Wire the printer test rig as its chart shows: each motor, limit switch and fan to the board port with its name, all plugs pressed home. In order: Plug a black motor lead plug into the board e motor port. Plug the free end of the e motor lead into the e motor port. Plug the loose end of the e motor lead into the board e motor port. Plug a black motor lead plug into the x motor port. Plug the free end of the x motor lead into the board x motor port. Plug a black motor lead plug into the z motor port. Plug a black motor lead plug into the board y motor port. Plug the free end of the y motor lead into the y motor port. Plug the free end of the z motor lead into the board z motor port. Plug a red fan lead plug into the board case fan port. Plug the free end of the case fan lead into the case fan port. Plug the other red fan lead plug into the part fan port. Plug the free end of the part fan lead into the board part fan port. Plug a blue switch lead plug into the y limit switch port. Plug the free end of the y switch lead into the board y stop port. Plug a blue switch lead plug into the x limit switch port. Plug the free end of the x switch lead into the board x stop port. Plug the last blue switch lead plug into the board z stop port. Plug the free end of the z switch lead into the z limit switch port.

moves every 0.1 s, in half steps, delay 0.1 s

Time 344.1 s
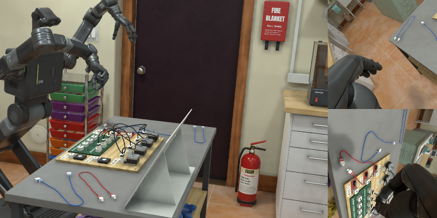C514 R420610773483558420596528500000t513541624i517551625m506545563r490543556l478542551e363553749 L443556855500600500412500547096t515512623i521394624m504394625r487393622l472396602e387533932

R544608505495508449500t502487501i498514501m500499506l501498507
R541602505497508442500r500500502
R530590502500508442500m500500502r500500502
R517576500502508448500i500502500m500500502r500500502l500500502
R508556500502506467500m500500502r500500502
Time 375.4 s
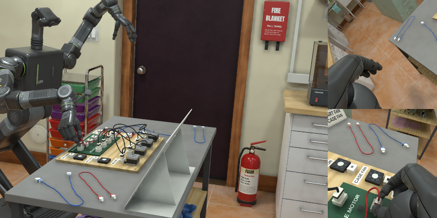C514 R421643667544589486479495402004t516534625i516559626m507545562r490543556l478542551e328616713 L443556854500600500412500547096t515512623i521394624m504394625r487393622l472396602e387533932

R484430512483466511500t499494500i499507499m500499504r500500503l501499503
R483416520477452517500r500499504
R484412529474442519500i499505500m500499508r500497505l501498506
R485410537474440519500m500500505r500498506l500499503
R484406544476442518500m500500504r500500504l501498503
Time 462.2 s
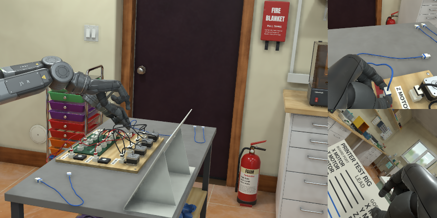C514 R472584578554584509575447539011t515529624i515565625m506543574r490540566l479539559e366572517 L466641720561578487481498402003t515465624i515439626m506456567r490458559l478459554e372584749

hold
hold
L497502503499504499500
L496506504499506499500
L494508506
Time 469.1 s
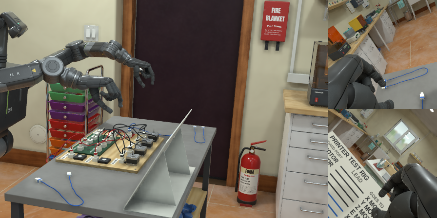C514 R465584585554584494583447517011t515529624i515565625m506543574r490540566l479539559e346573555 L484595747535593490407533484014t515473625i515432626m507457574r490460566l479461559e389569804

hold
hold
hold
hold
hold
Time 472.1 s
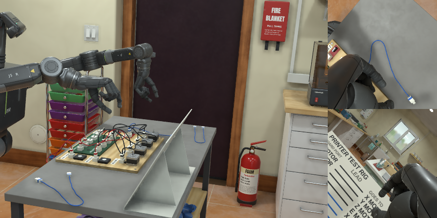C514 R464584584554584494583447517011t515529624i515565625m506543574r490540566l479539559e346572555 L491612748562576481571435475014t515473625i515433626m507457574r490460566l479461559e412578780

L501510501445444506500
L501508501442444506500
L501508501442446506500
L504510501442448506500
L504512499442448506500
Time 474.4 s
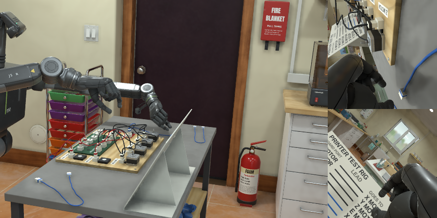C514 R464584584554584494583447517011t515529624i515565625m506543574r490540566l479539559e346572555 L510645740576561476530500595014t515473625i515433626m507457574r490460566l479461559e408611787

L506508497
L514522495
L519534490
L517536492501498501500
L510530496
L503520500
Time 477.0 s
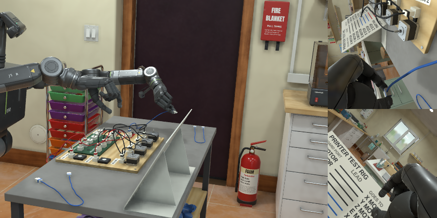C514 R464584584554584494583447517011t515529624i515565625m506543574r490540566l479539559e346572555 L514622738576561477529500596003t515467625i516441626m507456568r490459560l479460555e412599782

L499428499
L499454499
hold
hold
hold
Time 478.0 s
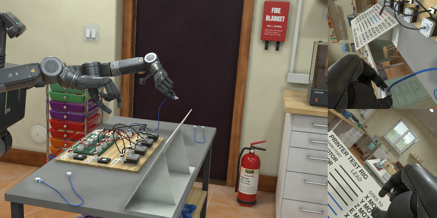C514 R464584584554584494583447517011t515529624i515565625m506543574r490540566l479539559e346572554 L514607737575561477530500596003t515467625i516441626m507456568r490459560l479460555e413591779

B481457501
L492490489 B478448501
B476443502
B475442502
B475444502
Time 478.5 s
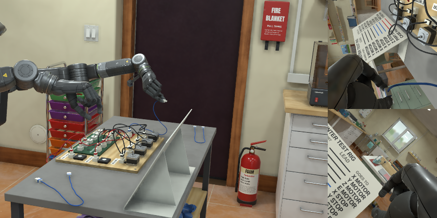C514 R450584560555584495583447517011t515529624i515565625m506543574r490540566l479539559e334573532 L500606713576561477529500596003t515467625i516441626m507456568r490459560l479460555e401591758

B478448502
B481456501
B486468501
B492482500
hold
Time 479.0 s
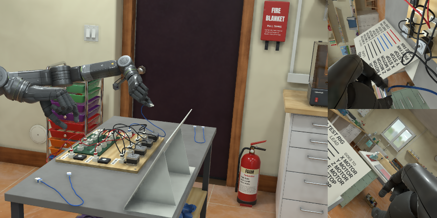C514 R439584538555584495583447517011t515529624i515565625m506543574r490540566l479539559e322572509 L487606692576561478529499596003t515467625i516441626m507456568r490459560l479460555e387591735

hold
Lt502493498i501506498
hold
hold
L494494497500500500500
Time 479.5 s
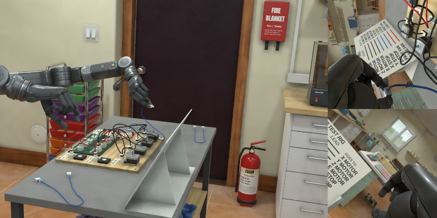C514 R439584539554584494583447518011t515529624i515565625m506543574r490540566l479539559e321572508 L488607693576561477529500596003t516467624i516441626m507456568r490459560l479460555e387591733

hold
hold
hold
hold
L494478508
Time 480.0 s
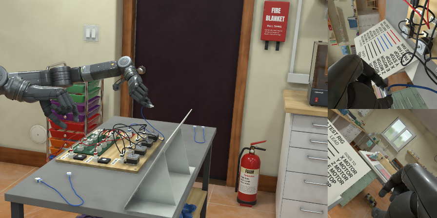C514 R439584539554584495583447518011t515529624i515565625m506543574r490540566l479539559e321572508 L488607693576561477528500596003t516467624i516441626m507456568r490459560l479460555e387591733

L491456517
L485426534
L477410548
L465400559501500499500
L458410560506504497500
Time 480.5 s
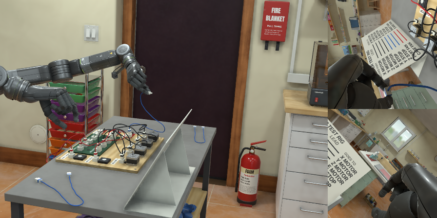C514 R439584539554584495583447518011t515529624i515565625m506543574r490540566l479539559e321572508 L486594699576561477529500596003t516467624i516441626m507456568r490459560l479460555e386584734

L452430560523518489500
L448448556541532482500t500493498m500500499
L447466546554540478500t500492498i501508498l500500499
L447478535563544476500t500491498i501509498m500499498r500499498
L450492523567546477500t500490497i501510497m500499498l500499498
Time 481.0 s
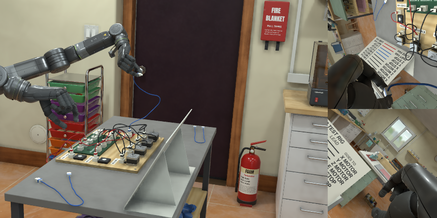C514 R439584539554584495583447518011t515529624i515565625m506543574r490540566l479539559e321572508 L473577714579557478547468583003t516466624i516441626m507456568r490459560l479460554e381573737

L452500516568548478500t501489497i502511497m500500497r500499497
L453506509568546481500i502513496m500500497l500499498
L453512503567546483500i502512496r499499498
L455516499567546486500m500499498
L456520495567546486500l500500499
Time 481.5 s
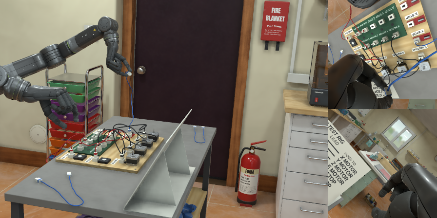C514 R439584539555584495583447518011t515529624i515565625m506543574r490540566l479539559e321572508 L461579717580555478560424526003t516466624i516441626m507456564r490458557l478458552e375570744

L458522491568546487500
L458526491567548488500
L458528488567548491500
L458530485565548493500e483498517
L458534482564548494500e481494515
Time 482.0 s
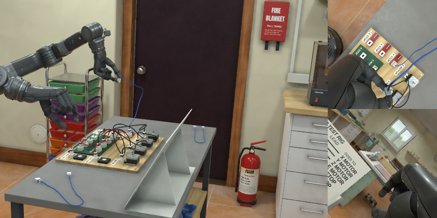C514 R439584539554584495583447518011t515529624i515565625m506543574r490540566l479539559e321572508 L451586714578559479546423455003t516466624i516441626m507455563r490457556l478458551e369570751

L458540482564548497500e484502515
L458544480562550498500e488508514
L464544480557548501500e493508510
L475528485537532501500
hold
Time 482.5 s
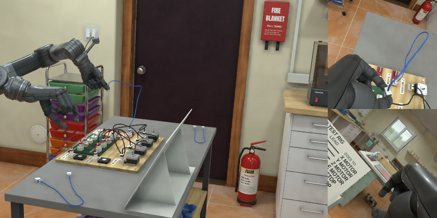C514 R439584539555584495583447518011t515529624i515565625m506543574r490540566l479539559e321572508 L441597709571568481515460410003t516466624i516441626m507455563r490457556l478459551e365571754

hold
Lt501492497i501508497
Lt500495498i500506498m500501501r500500501l501500501
Lm500501503r500501502l501501502
Lt500494498
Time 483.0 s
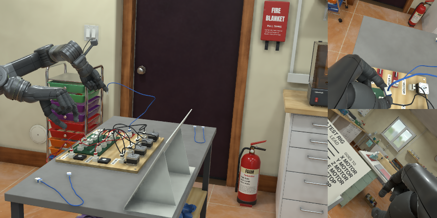C514 R439584539554584495583447518011t515529624i515565625m506543574r490540566l479539559e321572508 L441597709570568481513462408003t516467624i516441626m507455563r490457557l478459551e365571755

Lm500500503r500501502l501501502
hold
hold
hold
hold
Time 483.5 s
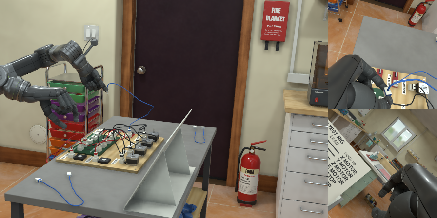C514 R439584539554584495583447518011t515529624i515565625m506543574r490540566l479539559e321572508 L441597709570568481513462408003t516466624i515441626m507456567r490458559l479460554e365571755

hold
hold
hold
hold
hold
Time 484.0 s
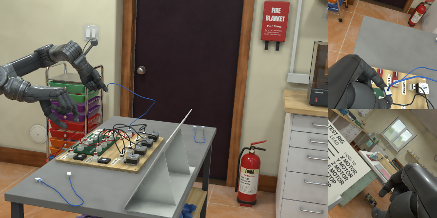C514 R439584539555584495583447518011t515529624i515565625m506543574r490540566l479539559e321572508 L441597709570568481513462408003t516466624i515441626m507456567r490458559l479460554e365571755

L487514496506504500500
L475534488513510502500
L464554480523522503500
L459566478532532505500
L462576478540540506500
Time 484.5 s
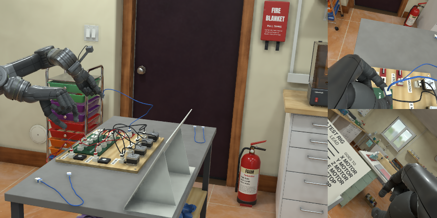C514 R439584539554584495583447518011t515529624i515565625m506543574r490540566l479539559e321572508 L436605706568572482503473404003t516466624i515441626m507456567r490458559l479460554e365573755

L469580483538540508500t500493498i501508498
L478590488525528506500t500492498i501509498e506522503
L483600494t500493499i501508498m500500499r500500499
L489596497t500494499i501507498
L492584500500500500500t501494499m499500500r501500500
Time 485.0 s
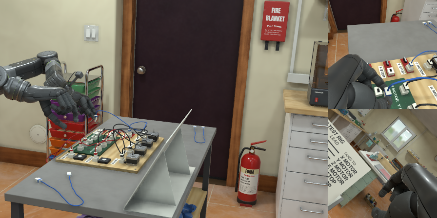C514 R439584539554584495583447518011t515529624i515565625m506543574r490540566l479539559e321572508 L429628702560578484482494402003t515466624i515441627m507456567r490458559l479460554e367579756

L496560501i501506498r500500501
L497536503m500501501
L499514501
hold
hold
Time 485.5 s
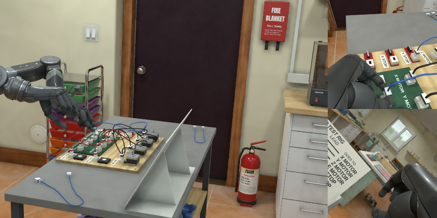C514 R439584539555584495583447518011t515529624i515565625m506543574r490540566l479539559e321572508 L429640703560578484482494402003t515467625i516441626m507456567r490458560l479460554e369585755

L497502500500504500500
L499508499500506500500
L497510500
L499510501
L499510501
L499510501
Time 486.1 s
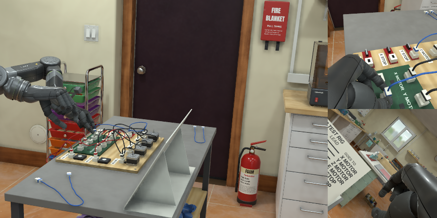C514 R439584539555584495583447518011t515529624i515565625m506543574r490540566l479539559e321572508 L429642702560578482479494402003t515467625i516441626m507456567r490458560l479460554e369586756

hold
L497502500
Lt500492498i501507498
Lt500491497i501508498r500500499
Lt500490497i502509497m500499498l500499499
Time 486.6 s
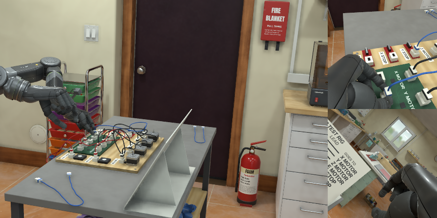C514 R439584539555584495583447518011t515529624i515565625m506543574r490540566l479539559e321572508 L429643702560578483479494402003t516467625i516441626m507456567r490458560l479460554e369586756

L500502500500502497500t500486495i502514495r500499498
L497508500504504493500t501481493i504521492m500499498r500499498l500499498
L497510500504504493500m500500498r500499498
L497514500m500500498r500499498
L499516501501500499500m500500498l500500499
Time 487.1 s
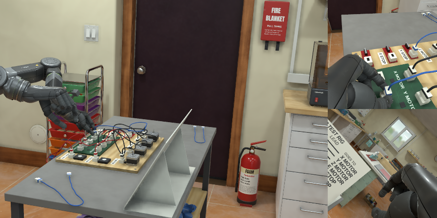C514 R439584539555584495583447518011t515529624i515565625m506543574r490540566l479539559e321572508 L429644702563576483477497403002t516465624i518441626m507455565r490457558l478459552e369587756

L501518501
L501518501
hold
hold
L504506501
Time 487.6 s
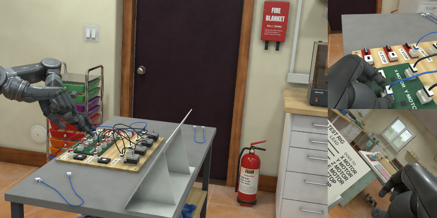C514 R439584539555584495583447518011t515529624i515565625m506543574r490540566l479539559e321572508 L428645702564575483477498403002t518465624i520441626m507455563r490457556l478459551e370588755

L501502501
L501498501
hold
L501498501
Lt502482493
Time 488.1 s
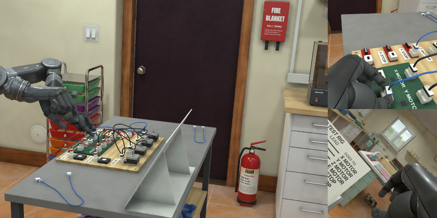C514 R439584539555584495583447518011t515529624i515565625m506543574r490540566l479539559e321572508 L428645702563576483477498403002t516465624i519441626m507455563r490457556l478459551e369588755

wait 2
Lt501490497i499511496
L500498500t499500500i500500501
L499496499t500501500i500499500
L497494500t500502500i501499500
L490478501i501499499
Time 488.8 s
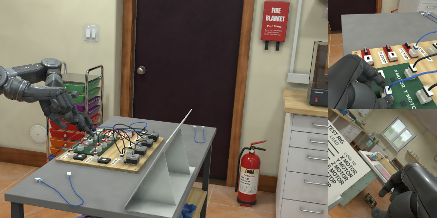C514 R439584539555584495583447518011t515529624i515565625m506543574r490540566l479539559e321572508 L428645702563576483477498403004t516466624i519439627m507455563r490457556l478459551e370588755

L479456501t500503500i500498499e486476511
L463420502t500507500i499492499m500501504r500502503l500501501e476462515
Re500500500 L455394502503502503500t499506500i497493499m500501507r500501503l501502505e467454518
L463388505512510519500i497496499m500502507r500502507e469448514
L479392504524522533500m499500506
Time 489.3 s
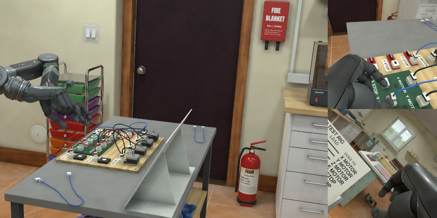C514 R439584539554584495583447518011t515529624i515565625m506543574r490540566l479539559e321572508 L422631702563576483477498403013t516472624i518433626m507456567r490458558l478460553e365581758

L499404504532534539500i498501500m499500504r500500504l500500502
L511416503535544536500m500499503r500500502l500500502
L524426505535554527500r500500502
L534436509532562519500l500500502
L544446516528566509500m500500501
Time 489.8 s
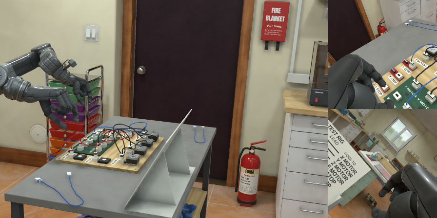C514 R439584539555584495583447518011t515529624i515565625m506543574r490540566l479539559e321572508 L421610703537592490451510413014t515474624i515432626m506457573r490459564l478461557e360570759

L552456519525568500500r500501501l500500502
L560466522523566492500e464520529
L562470524520562483500
L551474521516548482500
L534478515510530482500
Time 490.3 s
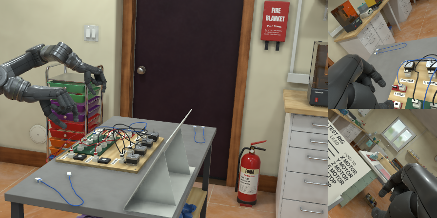C514 R439584539555584495583447518011t515529624i515565625m506543574r490540566l479539559e321572508 L435598708530595494411526462014t515474624i515432626m507457574r490460566l478461560e352573765

L515486507504516487500
hold
hold
hold
hold
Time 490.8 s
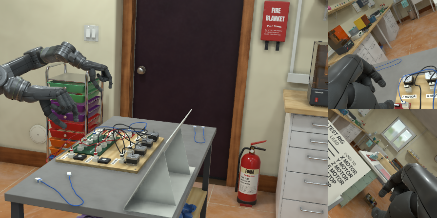C514 R439584539555584495583447518011t515529624i515565625m506543574r490540566l479539559e321572508 L440595710537593494409535477014t515474624i515432626m507457574r490460566l478461560e349576767

hold
L500500500
hold
L499500499
hold
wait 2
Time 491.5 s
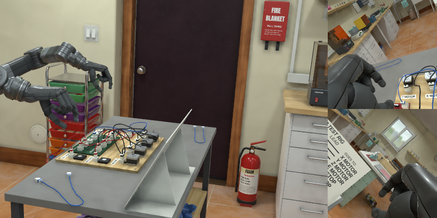C514 R439584539555584495583447518011t515529624i515565625m506543574r490540566l479539559e321572508 L440595709538592494409535477014t515474624i515432626m507457574r490460566l478461560e349576767

B500502498
L499498501 B502509493
B504520485
B506531477
B507541469
L501502510499500501500 B509549463
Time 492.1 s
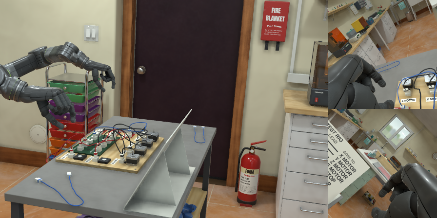C514 R437584538554584493583447515011t515529624i515565625m506543574r490540566l479539559e318572514 L443595709538592493409536480014t515474624i515432626m507457574r490460566l478461560e356576772

B511557457
B512561454
B513566450
B514567449
B514568449
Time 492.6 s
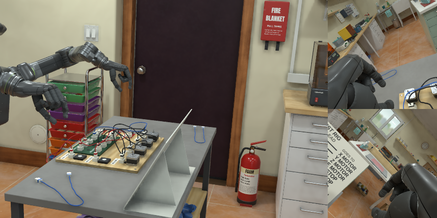C514 R430584548553584485585447503011t515529624i515565625m506543574r490540566l479539559e308572541 L461595716536593487407535493014t515474624i515432626m507457574r490460566l478461560e385576790

L501500501 B513564451
B512560454
B511555458
B510548464
B508539470
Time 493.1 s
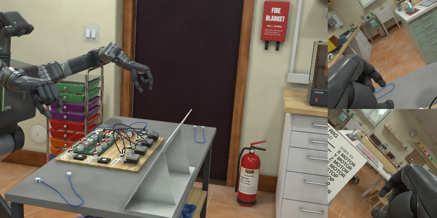C514 R423584560549584475584447487011t515529624i515565625m506543574r490540566l479539559e302572573 L485595719532593481407535511014t515474624i515432626m507457574r490460566l478461560e421576804

B505530478
B503520485
B502508494
hold
hold
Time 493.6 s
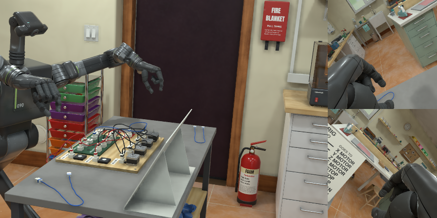C514 R421584565547584472583447481011t515529624i515565625m506543574r490540566l479539559e301572586 L495596718531593478408535518014t515474624i515432626m507457574r490460566l478461560e437576808

hold
hold
hold
hold
hold
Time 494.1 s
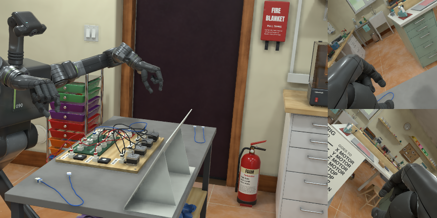C514 R421584564547584472583447481011t515529624i515565625m506543574r490540566l479539559e301572586 L494595718531593479408535518014t515474624i515432626m507457574r490460566l478461560e437576808

hold
L511508514504498504500i500501500
L528522532510498507500
L551540553517496512500
L568552570522494515500
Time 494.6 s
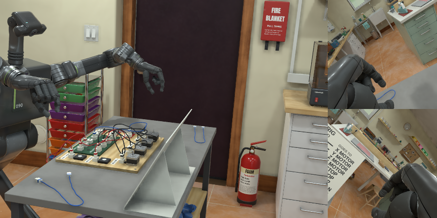C514 R420584564547584472583447481011t515529624i515565625m506543574r490540566l479539559e301572586 L497598720529594482407532518014t515474624i515433626m507457574r490460566l478461560e437577808

L578562580525492517500
L578564580527492516500
L577564579528492515500e514498480
L577562579531490512500
L575560578534488509500
